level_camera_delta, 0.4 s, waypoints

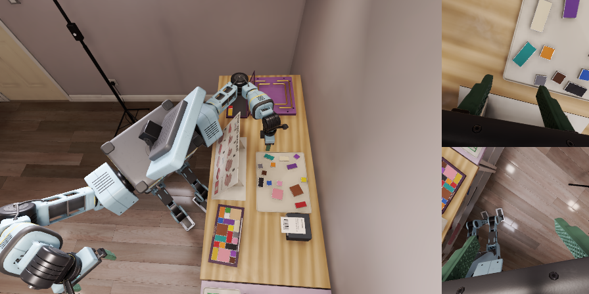R -438 780 42, 0 100 0, -73 0 -69, 110. L 173 1166 700, 0 100 0, -1 0 -100, 64. Base. Camera 1310, -6 86 51, 100 7 0

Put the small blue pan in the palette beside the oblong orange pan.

R500500500 L508568363500499499500 B500500500
